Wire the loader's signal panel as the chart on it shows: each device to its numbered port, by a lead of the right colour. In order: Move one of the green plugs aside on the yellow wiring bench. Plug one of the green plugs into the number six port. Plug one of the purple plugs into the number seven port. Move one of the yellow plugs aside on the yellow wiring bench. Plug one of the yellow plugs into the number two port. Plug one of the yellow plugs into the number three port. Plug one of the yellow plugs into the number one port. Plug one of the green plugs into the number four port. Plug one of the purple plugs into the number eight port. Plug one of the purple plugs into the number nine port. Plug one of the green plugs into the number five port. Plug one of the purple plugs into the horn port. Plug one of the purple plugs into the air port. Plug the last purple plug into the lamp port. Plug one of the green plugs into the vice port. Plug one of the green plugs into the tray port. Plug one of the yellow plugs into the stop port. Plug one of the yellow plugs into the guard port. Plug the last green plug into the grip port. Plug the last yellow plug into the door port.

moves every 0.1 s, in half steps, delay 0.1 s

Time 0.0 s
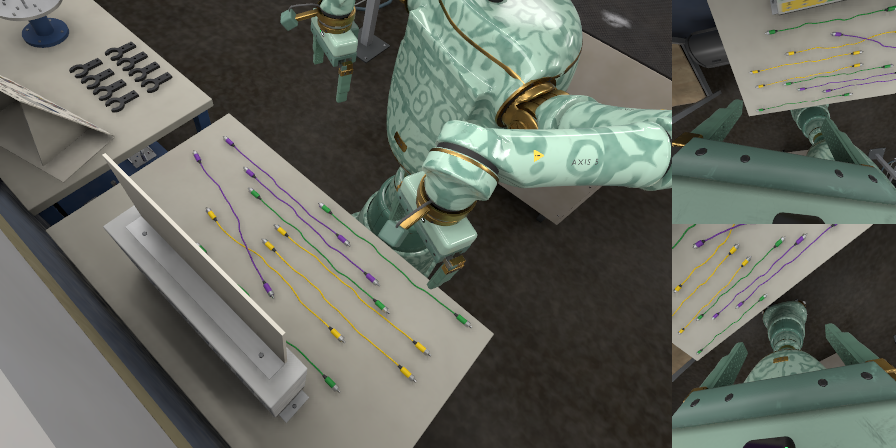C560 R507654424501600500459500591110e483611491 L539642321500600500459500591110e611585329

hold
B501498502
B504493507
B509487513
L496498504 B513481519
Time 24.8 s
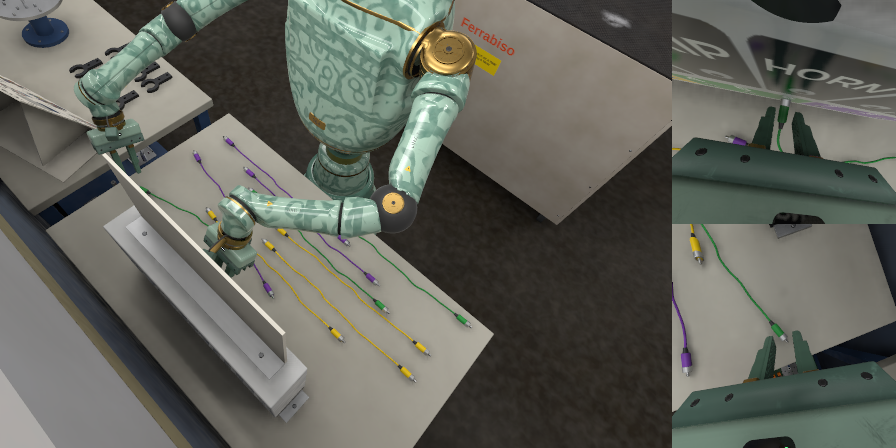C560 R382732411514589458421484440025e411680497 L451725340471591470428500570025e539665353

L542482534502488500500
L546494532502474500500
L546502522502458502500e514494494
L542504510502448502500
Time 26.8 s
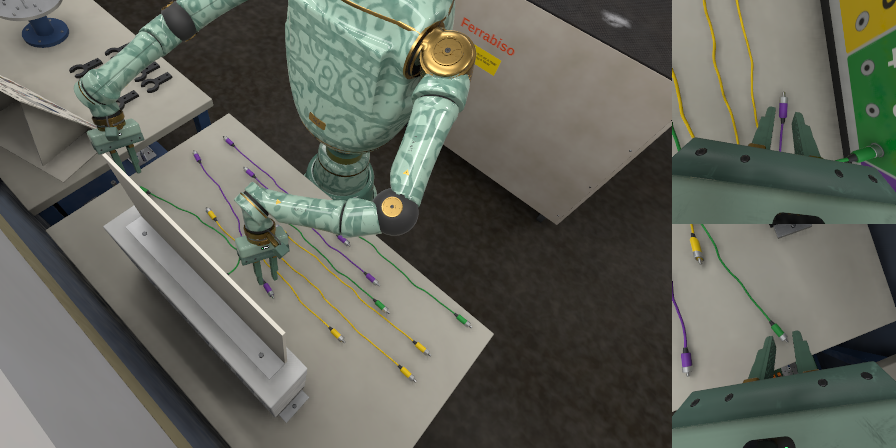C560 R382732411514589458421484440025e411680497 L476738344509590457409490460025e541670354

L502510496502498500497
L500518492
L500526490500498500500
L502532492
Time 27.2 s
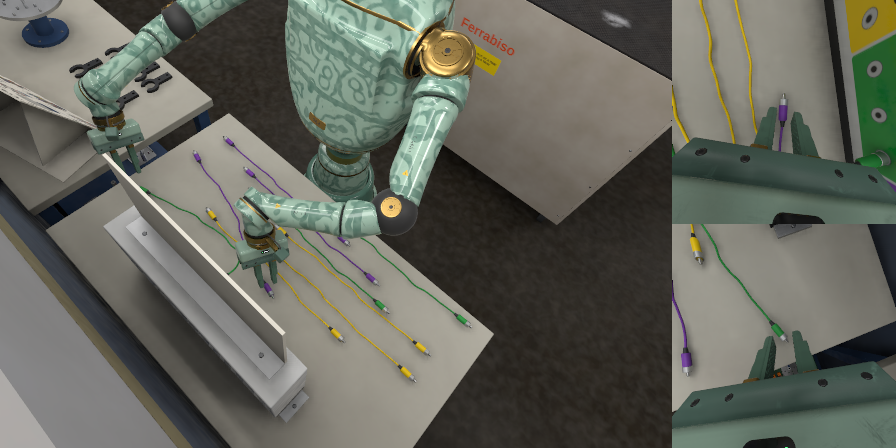C560 R382732411514589458421484440025e411680497 L476741342509590458409490459022e540671355

L500530494500498502500
L500522498
L502512500500500500478
L502504500
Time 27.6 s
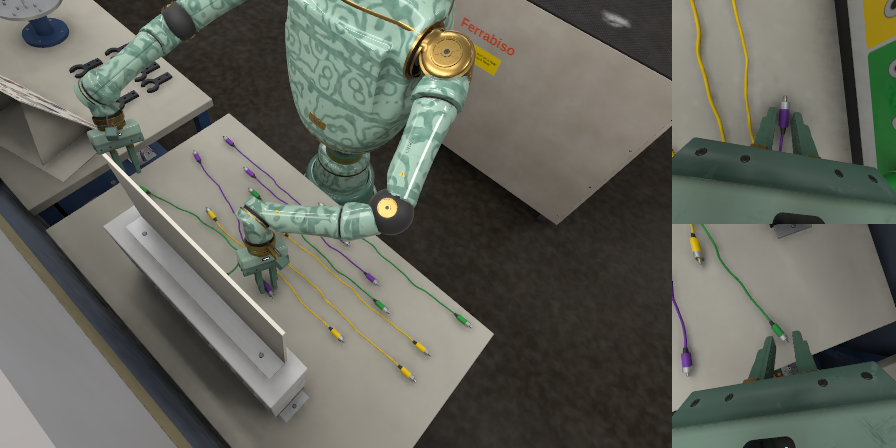C560 R382732411514589458421484440025e411680497 L476747341509590458410490458022e540674357

hold
hold
L500500500
L500492500
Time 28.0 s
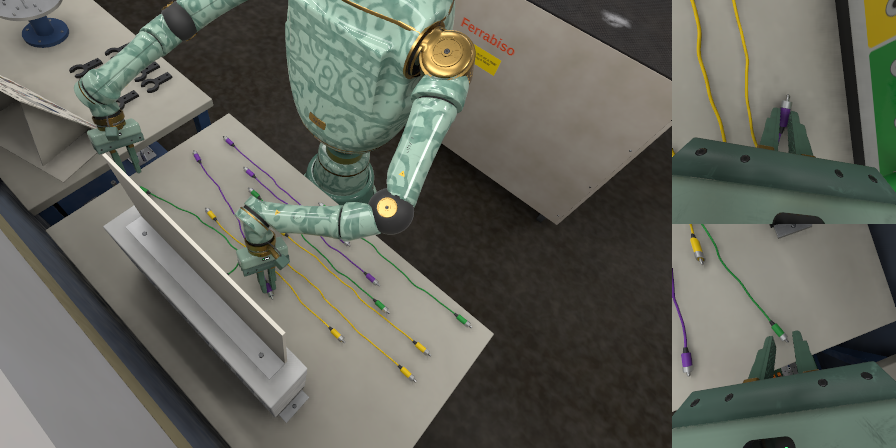C560 R382732411514589458421484440025e411680497 L476747341510590458410490458012e540674357

L500476500
L498450500
L496432504500506500500e504464480
L486422512500520498500
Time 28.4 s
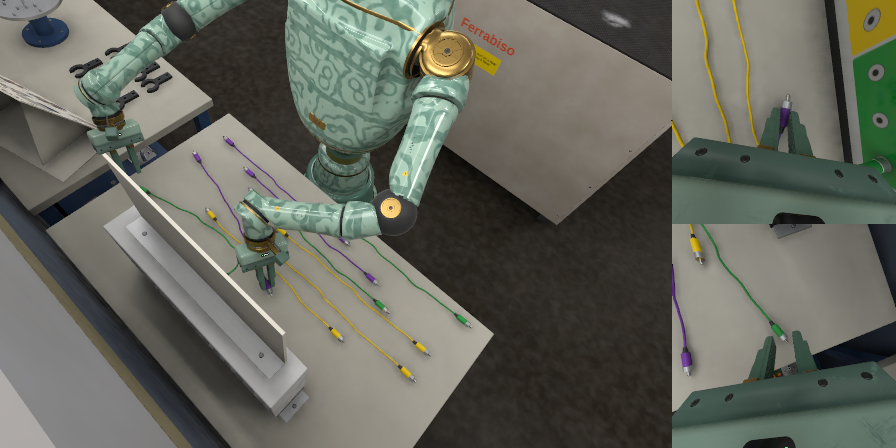C560 R382732411514589458421484440025e411680497 L476740341509590458410490459012e540672355

L474418520502532496500
L464416526502546494500
L456418530502554494500
L452428532500558496500
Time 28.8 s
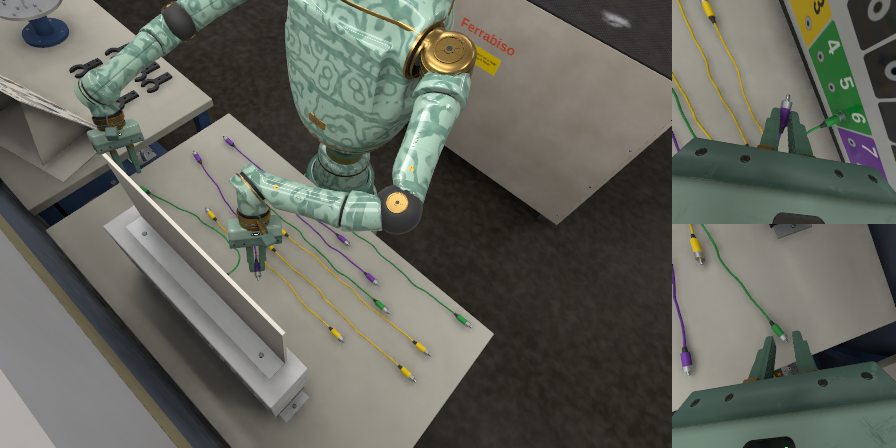C560 R382732411514589458421484440025e411680497 L470722346499590457401492486012e540664352

L450442530500558496500
L448470526500558496500
L444502522500558494500
L442532518498558496500
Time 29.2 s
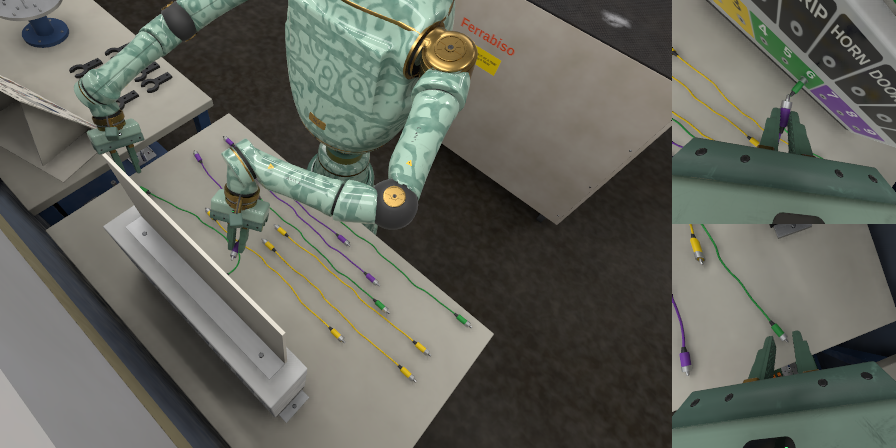C560 R382732411514589458421484440025e411680497 L458712352484591461405496530012e537659352

L442552518498556498500
L450562514498548498500
L460560506498536500500
L476550500498522500500
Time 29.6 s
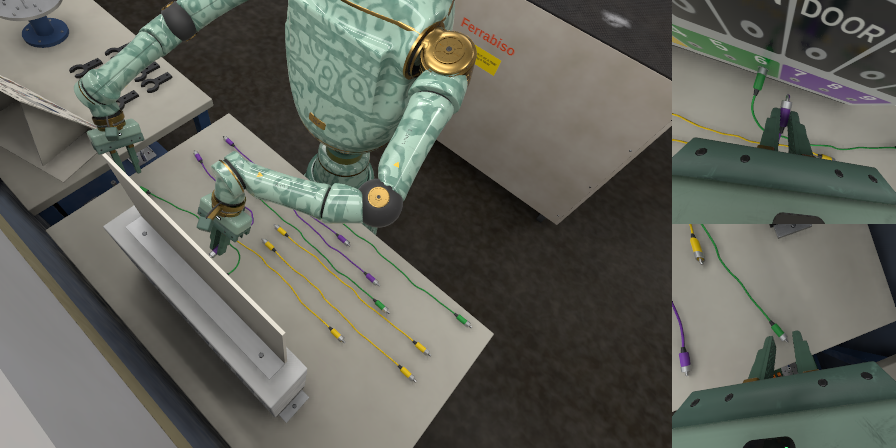C560 R382732411514590458421484440025e411680497 L446724355474591468423500563012e532666356

L488536498
L496520498
L500508500
hold
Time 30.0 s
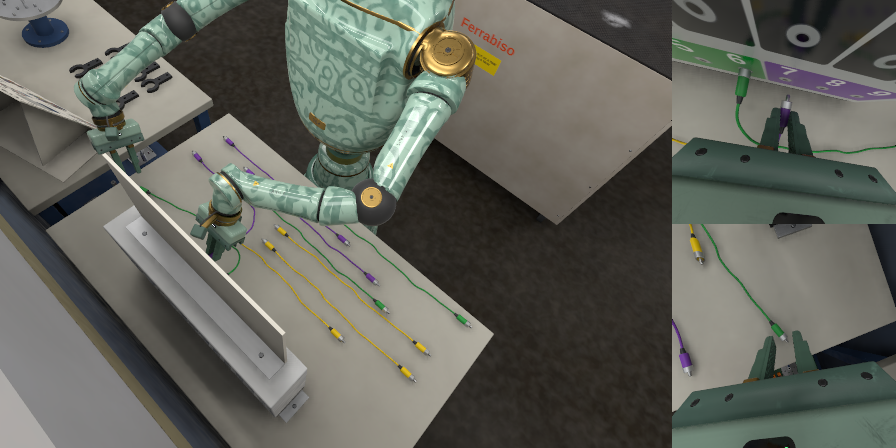C560 R382732411514590458421484440025e411680497 L443730354472591469427500568012e530670359

hold
hold
L500498494
L500498486500502502500
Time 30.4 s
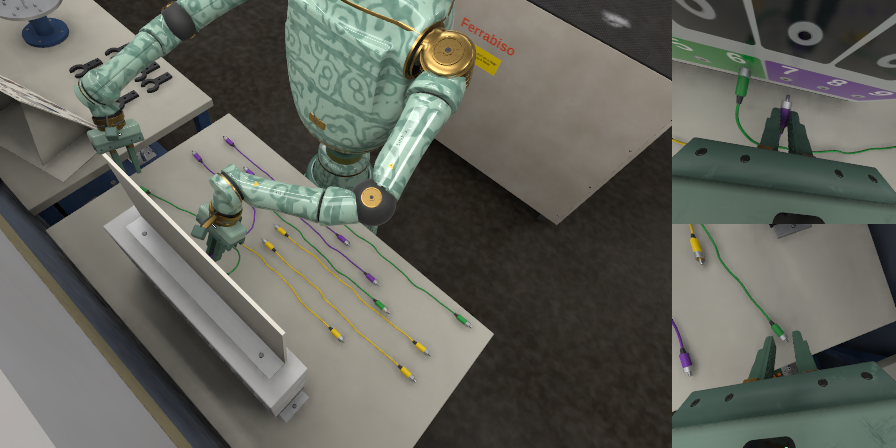C560 R382732411514589458421484440025e411680497 L444730354472591469427500568012e530670359

L498496482
L496498480498502502500
L492498482
L490498486
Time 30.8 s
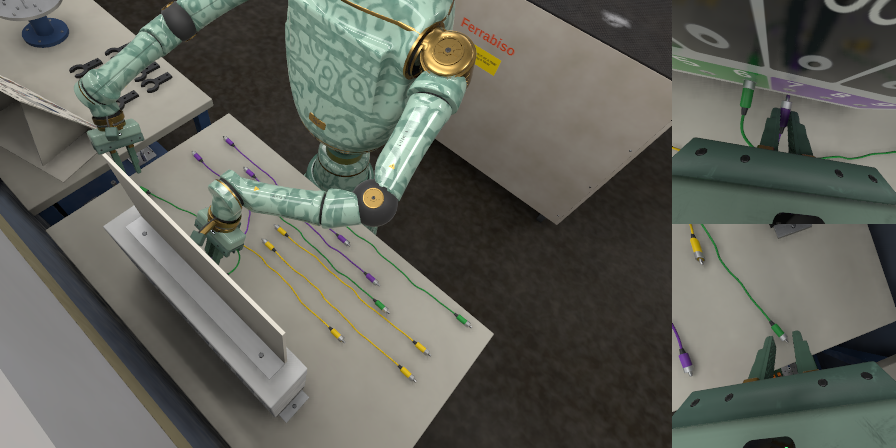C560 R382732411514589458421484440025e411680497 L443730350470590469428500569012e531669358

L486498486
L484498482
L482498480
L482500480
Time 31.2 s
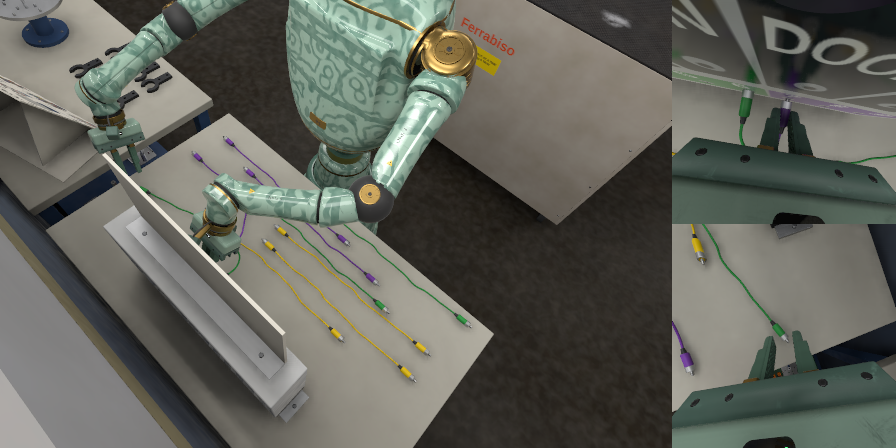C560 R383731411514589458421484440025e411680497 L441730348471591470428500569012e528669360

hold
L490498486
L496498492
L502498498e508494492
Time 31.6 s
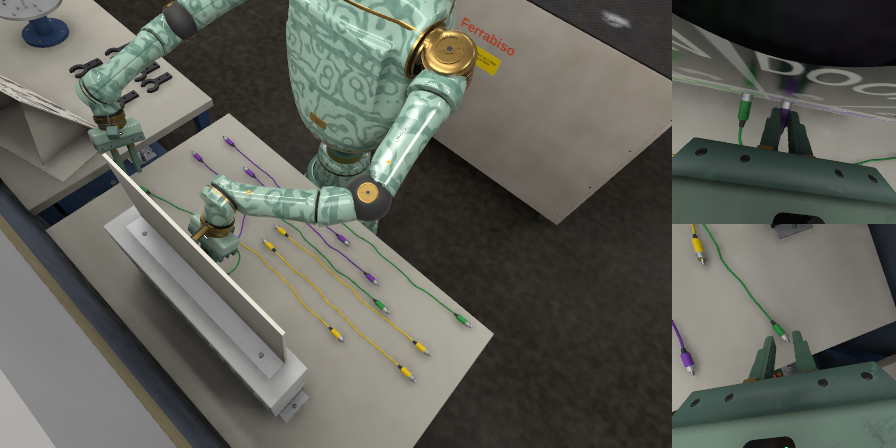C560 R383731411514589458421484440025e411680497 L440730348471591470428500569012e527669360

L504498500
L502498500
hold
hold
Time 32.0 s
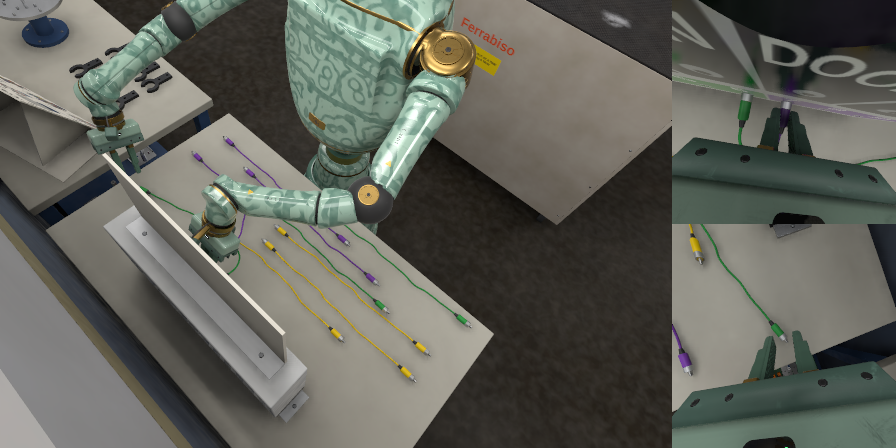C560 R382732411514589458421484440025e411680497 L440730348470590469428500569012e528668359

L502498500500498500512
hold
hold
hold
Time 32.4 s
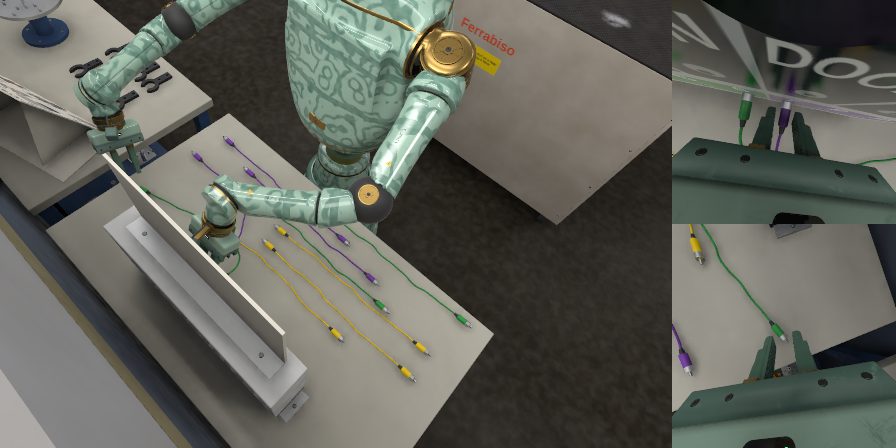C560 R382732411514589458421484440025e411680497 L441730348471590469427500569024e528668359

L500498502
L502490504
L508478508
L516466516
L528462526
